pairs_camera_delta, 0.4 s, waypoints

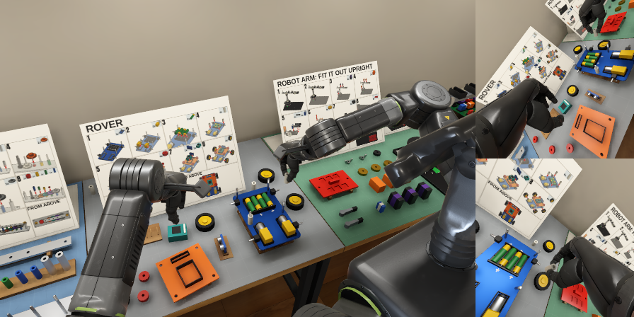R 139 45 921, -1 76 64, -38 -60 71, 2, tips 16 34 124, 16 57 125, 7 45 63, -10 43 56, -22 42 51. L -133 118 740, 0 77 64, -14 64 -76, 16, tips 15 -25 124, 15 -69 126, 6 -44 74, -10 -40 66, -21 -39 60. Base. Camera 758, 0 -77 -64

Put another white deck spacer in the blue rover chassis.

R: position x=-6 y=+26 z=-44 rotation rx=-0.2 ry=+0.1 rz=-0.2 grip=-2 thumb thumb_x=+0 thumb_y=+9 thumb_z=-2 index index_x=+1 index_y=-9 index_z=-3 middle middle_x=+0 middle_y=+0 middle_z=+0 ring ring_x=+0 ring_y=+0 ring_z=+0 little little_x=+0 little_y=+0 little_z=+0 | L: position x=+0 y=+0 z=-1 grip=+1 thumb thumb_x=+0 thumb_y=+0 thumb_z=+0 index index_x=+0 index_y=+0 index_z=+0 middle middle_x=+0 middle_y=+0 middle_z=+0 ring ring_x=+0 ring_y=+0 ring_z=+0 little little_x=+0 little_y=+0 little_z=+0 | base forward=+0 left=+0 turn_left=+0.0
